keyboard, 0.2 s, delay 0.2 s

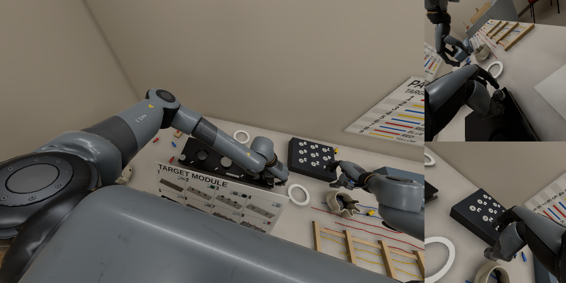R 499 579 196, -1 100 0, 27 0 96, 52, tips 17 12 124, 27 81 124, 6 81 125, -13 40 67. L 265 626 199, 0 100 0, -95 0 32, 23, tips 17 -19 123, 26 -73 125, 6 -44 75, -13 -40 67. Base. Head 17 57. Camera 686, 0 84 54, 100 0 0

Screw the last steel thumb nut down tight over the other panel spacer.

R> x1 L> x8 thumb 0 -3 0 index -1 2 0
